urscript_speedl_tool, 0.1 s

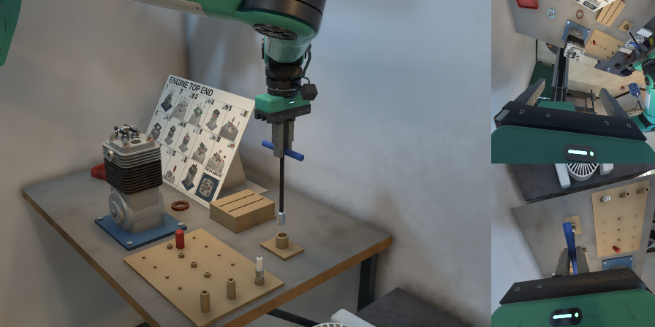R 72 383 1019, 0 100 0, -79 0 -61, 13. L -169 51 1316, -28 83 -48, 79 -9 -61, 110. Base. Camera 610, 0 38 93, 100 1 0

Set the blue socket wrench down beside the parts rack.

speedl(in_tool([0.005, -0.008, 0.054, 0.00, 0.00, 0.00]), a=5) # right
rq_move(255) # right
speedl(in_tool([0.000, 0.000, 0.000, 0.00, 0.00, 0.00]), a=5) # left
rq_move(0) # left
set_base([0.000, 0.000, 0.00])
